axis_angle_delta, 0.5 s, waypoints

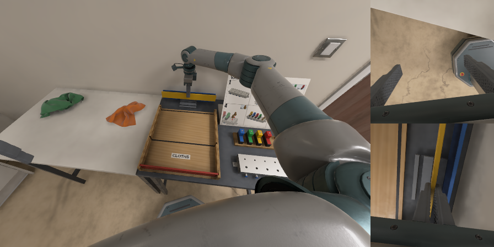R 765 -224 76, 1 0 -100, 92 -38 1, 7. L 396 467 263, 0 0 -100, 0 -100 0, 128. Base. Head -16 52. Camera 128 -19 621, 59 -17 -79, -27 -96 0

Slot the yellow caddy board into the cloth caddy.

right position: -17.6 7.3 2.9; rotation: 0.15 0.99 -0.02 0.5; gripper: 0.0
left position: 0.0 0.0 0.0; rotation: 0.44 -0.90 0.07 0.1
base: 0.0 0.0 0.0
head: 0.1 0.0
